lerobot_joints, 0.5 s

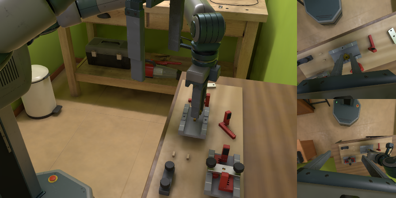R joints 111 -3 -71 62 102 -115 71, 596 89 351, 0 0 -100, 0 100 0, 128. L joints 106 48 -106 100 100 -85 54, 615 301 84, -1 1 -100, -6 100 1, 26. Torso joints 632. Base. Camera 836 -337 608, -42 69 -59, 85 52 -1
{"right_j1.pos": 111.5, "right_j2.pos": -2.7, "right_j3.pos": -70.9, "right_j4.pos": 62.2, "right_j5.pos": 101.9, "right_j6.pos": -115.2, "right_j7.pos": 71.2, "right_grip.pos": 100, "left_j1.pos": 106.0, "left_j2.pos": 47.6, "left_j3.pos": -106.0, "left_j4.pos": 100.0, "left_j5.pos": 99.6, "left_j6.pos": -84.7, "left_j7.pos": 54.0, "left_grip.pos": 20, "t1.pos": 631.6, "forward.pos": 0.0, "left.pos": 0.0, "turn_left.pos": 0.0}

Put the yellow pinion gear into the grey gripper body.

{"right_j1.pos": 111.5, "right_j2.pos": -2.7, "right_j3.pos": -70.9, "right_j4.pos": 62.2, "right_j5.pos": 101.9, "right_j6.pos": -115.2, "right_j7.pos": 71.2, "right_grip.pos": 100, "left_j1.pos": 105.6, "left_j2.pos": 47.6, "left_j3.pos": -105.8, "left_j4.pos": 100.8, "left_j5.pos": 99.4, "left_j6.pos": -84.0, "left_j7.pos": 53.9, "left_grip.pos": 14, "t1.pos": 631.6, "forward.pos": 0.0, "left.pos": 0.0, "turn_left.pos": 0.0}
